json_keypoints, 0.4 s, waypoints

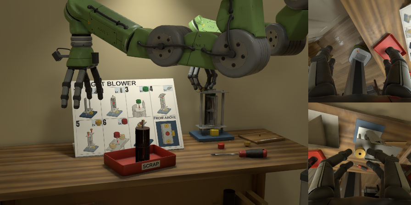R 580 -379 1081, -14 5 -99, -32 -95 0, 34, tips 18 -25 146, 18 25 147, -18 25 147, -18 -25 147. L 517 280 1113, 0 0 -100, 45 -89 0, 126, tips 18 74 147, 18 -74 147, -18 -74 147, -18 74 147. Base. Camera -372 916 1298, 68 -71 -18, -72 -69 0
{"right": {"points": [597.3, -384.6, 1199.8, 588.9, -353.1, 1081.2, 571.6, -404.7, 1081.2], "thumb": [18.4, -25.2, 146.4], "index": [18.4, 25.3, 146.7], "middle": [-18.4, 25.1, 146.6], "ring": [-18.4, -25.3, 146.8]}, "left": {"points": [516.7, 279.8, 1233.3, 549.2, 214.2, 1113.4, 484.0, 344.9, 1113.2], "thumb": [18.4, 74.0, 146.6], "index": [18.4, -74.1, 146.5], "middle": [-18.4, -74.1, 146.5], "ring": [-18.4, 74.1, 146.5]}, "base": [0.0, 0.0, 0.000]}

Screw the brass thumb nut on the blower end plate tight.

{"right": {"points": [596.1, -384.1, 1199.1, 584.6, -353.4, 1080.4, 572.2, -406.8, 1080.4], "index": [18.4, 25.9, 146.6], "middle": [-18.4, 25.4, 146.7], "ring": [-18.4, -25.5, 146.9]}, "left": {"points": [516.3, 279.9, 1233.1, 548.7, 214.2, 1113.2, 483.5, 345.0, 1113.0]}, "base": [0.1, 0.0, 0.000]}
